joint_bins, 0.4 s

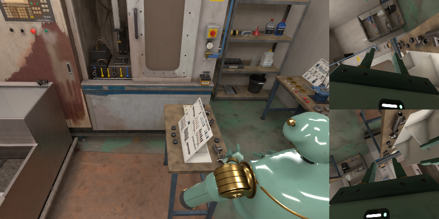R joints 39 58 -86 131 2 -67 -62, 393 -177 1039, 81 28 -52, -16 95 26, 45. L joints 19 22 -65 108 -37 -48 -38, 433 -31 1064, 88 -45 -13, 17 57 -81, 51. Torso joints 495. Base. Camera -347 527 1991, 79 -12 -61, -12 -99 3

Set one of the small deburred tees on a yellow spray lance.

128 128 128 128 128 128 128 105 129 111 113 113 184 54 40 118 128 128 128 128
